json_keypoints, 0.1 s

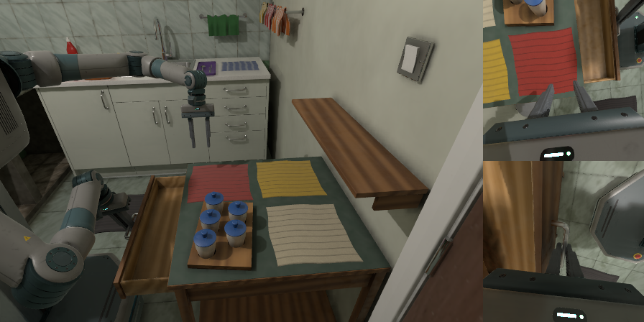R 383 25 687, 22 18 -96, -97 1 -22, 12. L 660 261 896, 0 -21 -98, -100 -1 0, 50. Base. Camera 764 -714 1437, 5 84 -54, 100 -8 -2
{"right": {"points": [356.2, 3.4, 801.5, 398.3, 25.0, 690.2, 367.3, 25.2, 683.0]}, "left": {"points": [660.3, 286.2, 1013.5, 625.1, 260.8, 896.3, 694.9, 261.3, 896.0]}, "base": [0.0, 0.0, 0.000]}

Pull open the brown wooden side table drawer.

{"right": {"points": [351.3, 3.7, 802.7, 388.4, 24.4, 689.7, 360.9, 24.2, 684.1]}, "left": {"points": [660.3, 286.0, 1013.5, 625.2, 260.6, 896.3, 695.0, 261.1, 896.0]}, "base": [-0.1, 0.0, 0.000]}
